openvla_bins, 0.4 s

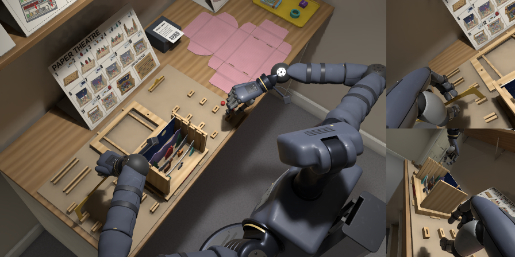R 146 -60 1507, -44 60 67, -80 7 -59, 17, tips 14 24 124, 15 69 126, 6 43 74, -10 40 66, -21 39 60. L -245 134 1294, -7 49 87, 82 53 -23, 14, tips 15 -32 124, 23 -62 125, 6 -62 125, -10 -41 66, -21 -39 60. Base. Camera 2194, 7 -52 -85

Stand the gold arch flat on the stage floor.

128 128 128 128 128 128 46 128 128 128 128 128 128 128 128 128 128 128 128 128 128 128 84 155 128 125 132 129 37 128 128 128 128 128 128 128 128 128 128 128 128 128 128 128 128 128 128
